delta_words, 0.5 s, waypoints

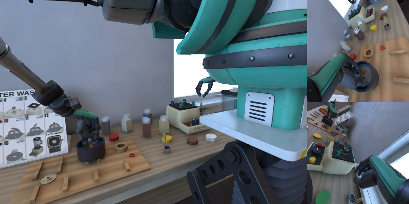R 305 193 942, -26 96 2, -96 -26 6, 10, tips 15 35 124, 21 59 125, 4 60 125, -12 60 122, -27 62 109. L -249 267 522, 0 100 0, -52 -1 -85, 14, tips 15 -26 124, 15 -68 125, 7 -43 74, -10 -40 66, -21 -39 59. Base. Camera 343, -1 24 97, 100 3 0

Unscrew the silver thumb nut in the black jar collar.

R right 0 open 1t500500500i500500500m500500500r500500500l500500500 L left 2 down 1 away 2 tipaway 0 close 1t500500500i500500500m499500499r500500500l500500500 B500500500
